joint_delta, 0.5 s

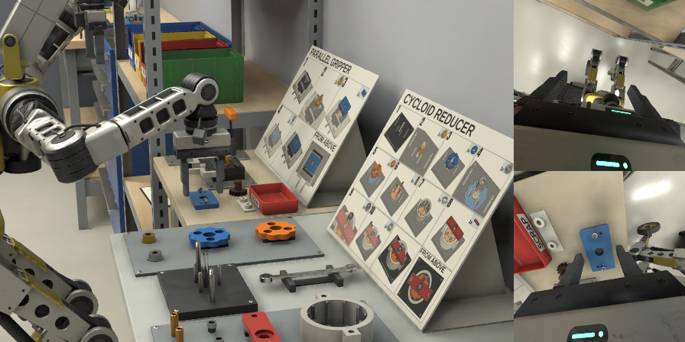R joints 138 90 -118 101 -86 110 -70, 339 -483 30, 0 0 -100, -99 14 0, 59. L joints 127 33 -68 107 138 -115 92, 255 114 224, 0 0 -100, 0 -100 0, 110. Torso joints 239. Base. Camera -194 -2085 584, 36 89 -29, 92 -38 -1

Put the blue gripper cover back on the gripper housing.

R485510494509491481499501 B500500500
